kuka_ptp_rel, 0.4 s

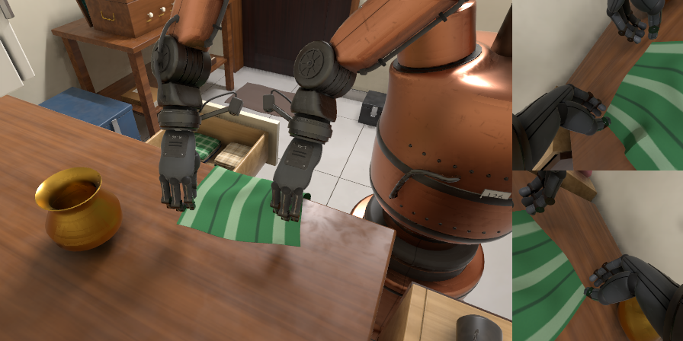R joints 36 43 -7 96 -113 -26 54, 477 -414 915, 1 1 -100, 93 37 2, 12, tips 13 27 105, 18 52 105, 3 51 105, -10 52 102. L joints -49 79 5 78 100 -47 -64, 421 -267 915, 0 1 -100, -100 -5 0, 11, tips 13 -27 104, 18 -51 106, 3 -51 105, -10 -52 102. Torso joints 206. Camera 763 -144 1319, -66 -34 -67, -45 89 -1

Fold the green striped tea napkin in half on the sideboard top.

R: PTP_REL {A1 -0.82, A2 0.79, A3 -0.93, A4 -1.25, A5 -1.38, A6 -0.77, A7 1.72}
R: GRIP(11.2)
L: PTP_REL {A1 0.51, A2 0.58, A3 0.28, A4 -1.15, A5 0.54, A6 -0.02, A7 -1.02}
L: GRIP(11.9)
